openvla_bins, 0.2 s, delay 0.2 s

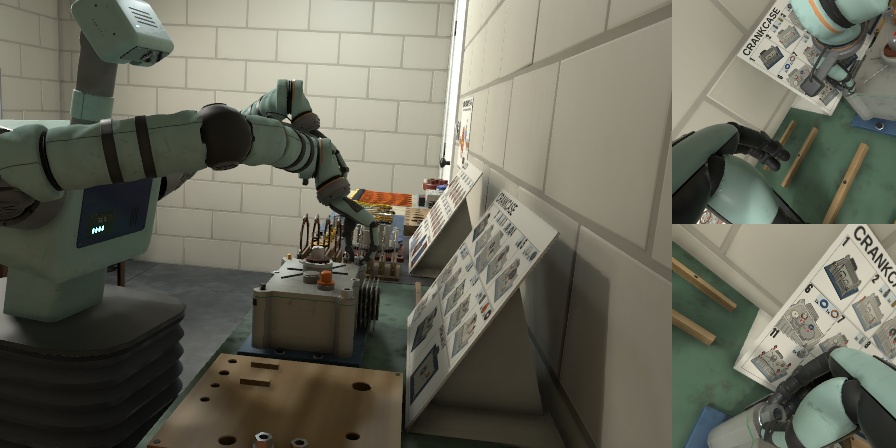R 43 61 1121, -6 98 18, 90 13 -41, 11, tips 11 27 104, 17 51 105, 3 51 105. L -31 -90 1295, -6 98 18, -89 -13 44, 66, tips 13 0 105, 20 -79 106, 5 -78 105. Camera 1241, 6 -98 -18

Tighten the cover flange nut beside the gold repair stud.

128 128 128 129 125 127 29 126 120 130 128 132 129 127 130 129 128 128 128 128 128 128 210 128 128 128 128 128 128 128 128 128
